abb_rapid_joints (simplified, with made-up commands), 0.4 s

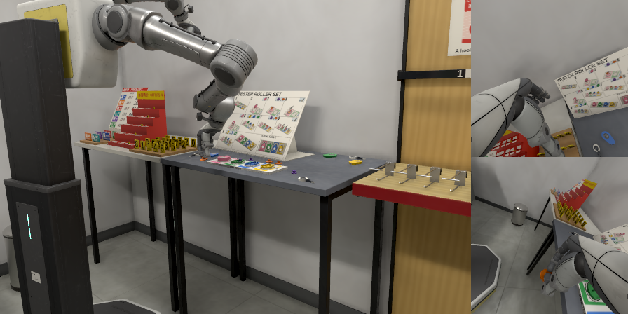R joints 0 73 -42 131 59 -37 -8, 370 -290 915, -10 6 -99, 54 84 0, 0, tips 18 41 122, 19 62 124, 7 47 71, -11 45 63. L joints 114 37 -89 78 -95 72 -112, 675 -41 1347, 0 0 -100, -100 0 0, 104, tips 9 10 133, 25 -112 135, 7 -113 135, -11 -113 131. Torso joints 892. Base. Camera -803 -1137 1196, 84 50 -19, 51 -86 -3
T_ROB_R: MoveAbsJ [-0.3,72.7,-42.3,131.4,58.6,-36.9,-7.7], v10, fine, tool0;
T_ROB_R: g_MoveTo 0.0;
T_ROB_R: Set_thumb [18.1,40.9,122.2];
T_ROB_R: Set_index [19.1,61.7,123.7];
T_ROB_R: Set_middle [7.4,47.3,71.2];
T_ROB_R: Set_ring [-10.8,44.8,63.2];
T_ROB_L: MoveAbsJ [114.3,36.8,-89.2,77.8,-94.8,71.8,-112.3], v10, fine, tool0;
T_ROB_L: g_MoveTo 103.7;
T_ROB_L: Set_thumb [8.8,9.9,133.1];
T_ROB_L: Set_index [24.9,-112.5,134.8];
T_ROB_L: Set_middle [6.5,-112.5,135.3];
T_ROB_L: Set_ring [-11.4,-113.3,131.3];
Set_torso [892.1];
Set_base [0.0,0.0,0.0];

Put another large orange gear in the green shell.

T_ROB_R: MoveAbsJ [0.8,76.3,-41.3,128.4,64.9,-33.7,-10.8], v100, fine, tool0;
T_ROB_R: Set_thumb [17.1,44.3,120.7];
T_ROB_R: Set_index [19.1,58.7,122.7];
T_ROB_R: Set_middle [7.4,47.4,72.3];
T_ROB_R: Set_ring [-10.8,45.0,64.9];
T_ROB_L: MoveAbsJ [114.3,36.9,-89.2,77.8,-94.8,71.8,-112.3], v10, fine, tool0;
Set_base [0.1,0.0,0.0];
